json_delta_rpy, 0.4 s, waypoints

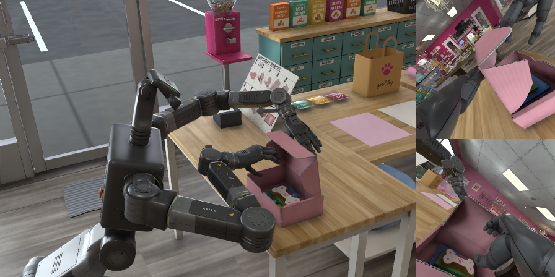R 500 -6 932, 66 14 -74, 73 15 67, 57, tips 15 11 124, 21 83 125, 4 82 125, -12 83 122, -28 85 109. L 649 124 893, 6 -23 -97, -24 94 -24, 27, tips 54 -104 75, 27 -143 96, 4 -150 106, -18 -145 97, -40 -123 85. Base. Camera 152 -1347 1738, 10 89 -45, 99 -14 -5

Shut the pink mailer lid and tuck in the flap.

{"right": {"position": {"x": -1.8, "y": -0.2, "z": -2.0}, "grip": 0.59, "thumb": {"thumb_x": 0.0, "thumb_y": 0.5, "thumb_z": 0.2}, "index": {"index_x": 0.0, "index_y": -0.1, "index_z": 0.0}, "middle": {"middle_x": 0.1, "middle_y": 0.0, "middle_z": 0.0}, "ring": {"ring_x": -0.1, "ring_y": -0.4, "ring_z": 0.0}, "little": {"little_x": 0.0, "little_y": 0.2, "little_z": 0.0}}, "left": {"position": {"x": -19.9, "y": -4.6, "z": 5.6}, "rotation": {"roll": -0.1, "pitch": 0.1, "yaw": -0.2}, "thumb": {"thumb_x": 1.2, "thumb_y": 0.2, "thumb_z": 0.0}, "index": {"index_x": 0.4, "index_y": -0.8, "index_z": -0.5}, "middle": {"middle_x": 0.0, "middle_y": -3.2, "middle_z": -4.2}, "ring": {"ring_x": 0.0, "ring_y": 0.1, "ring_z": 0.2}, "little": {"little_x": -0.1, "little_y": -0.3, "little_z": 0.2}}}
